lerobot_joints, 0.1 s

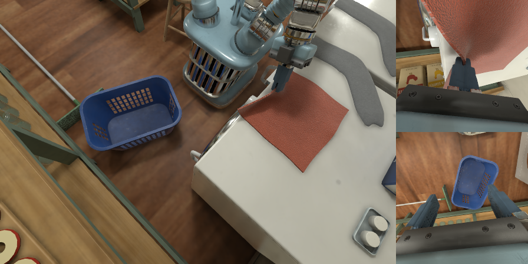R joints -55 15 -43 60 -10 113 9, 424 -202 951, 0 0 -100, 0 100 0, 94. L joints 15 -3 8 81 -33 72 -17, 473 456 897, 40 30 -87, 6 94 35, 3. Torso joints 246. Camera 876 478 1371, -28 -19 -94, -67 74 5
{"right_j1.pos": -54.7, "right_j2.pos": 15.2, "right_j3.pos": -42.9, "right_j4.pos": 59.7, "right_j5.pos": -10.1, "right_j6.pos": 113.1, "right_j7.pos": 8.7, "right_grip.pos": 100, "left_j1.pos": 14.6, "left_j2.pos": -2.6, "left_j3.pos": 7.8, "left_j4.pos": 80.9, "left_j5.pos": -33.1, "left_j6.pos": 71.7, "left_j7.pos": -16.8, "left_grip.pos": 3, "t1.pos": 246.3}

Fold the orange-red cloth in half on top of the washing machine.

{"right_j1.pos": -54.7, "right_j2.pos": 15.3, "right_j3.pos": -42.9, "right_j4.pos": 59.6, "right_j5.pos": -10.1, "right_j6.pos": 113.1, "right_j7.pos": 8.7, "right_grip.pos": 100, "left_j1.pos": 17.4, "left_j2.pos": 0.8, "left_j3.pos": 4.2, "left_j4.pos": 71.4, "left_j5.pos": -20.6, "left_j6.pos": 77.2, "left_j7.pos": -23.9, "left_grip.pos": 0, "t1.pos": 246.3}
